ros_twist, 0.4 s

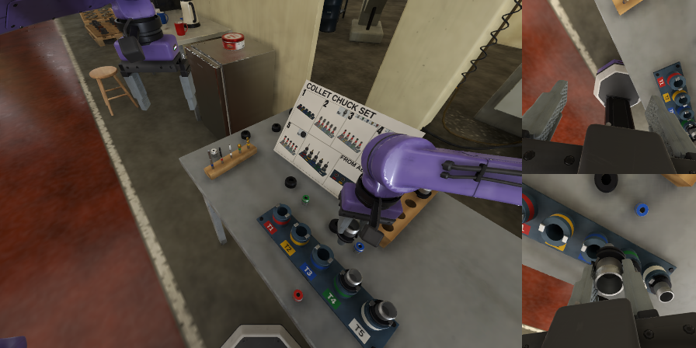R 344 -201 1045, 0 -1 -100, -22 -97 1, 31. L 548 203 1232, 0 0 -100, 0 -100 0, 94. Base. Head 0 49. Camera 129 0 1471, 66 0 -75, 0 -100 0

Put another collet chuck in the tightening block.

right_twist: {linear: {x: -0.017, y: 0.052, z: -0.045}, angular: {x: 0.01, y: 0.00, z: -0.03}}
right_gripper: {position: 0.000}
left_twist: {linear: {x: 0.000, y: 0.000, z: 0.000}, angular: {x: 0.00, y: 0.00, z: 0.00}}
left_gripper: {position: 0.094}
cmd_vel: {linear: {x: 0.000, y: 0.000}, angular: {z: 0.000}}
head: {pan: 0.00, tilt: 0.00}
